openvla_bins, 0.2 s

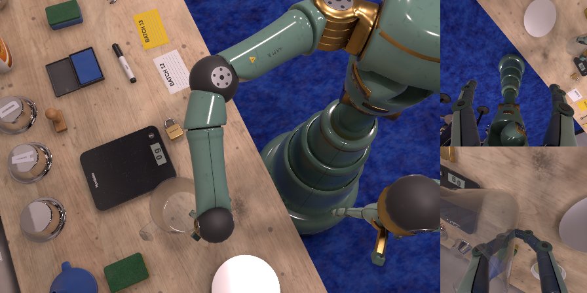R -42 163 889, -20 16 97, 76 65 5, 0, tips 0 -4 95, 0 4 95. L 228 121 638, 1 32 95, -93 -34 12, 83, tips 0 50 96, 0 -49 97. Camera 1050, -1 -32 -95

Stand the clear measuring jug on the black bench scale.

117 118 131 130 123 116 0 128 128 128 128 128 128 128 128 128 128 128 128 255 128 128 128 128 128 128
